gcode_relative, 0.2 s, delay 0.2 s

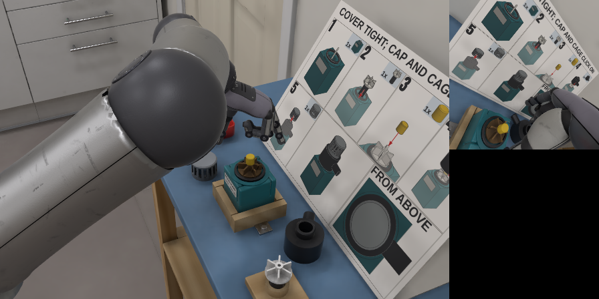R 485 35 148, 0 0 -100, 92 -39 0, 59, tips 13 -9 104, 13 88 104, 5 37 64, -8 34 55. Base. Camera 218 -509 649, 29 70 -65, 92 -38 0

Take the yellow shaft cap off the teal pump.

G91 G1 X0.8 Y0.5 Z-13.2 A0.0 B0.0 C0.0 S27.2
M100 (thumb) 0.1 11.2 0.0
M100 (index) 0.0 -11.4 0.4
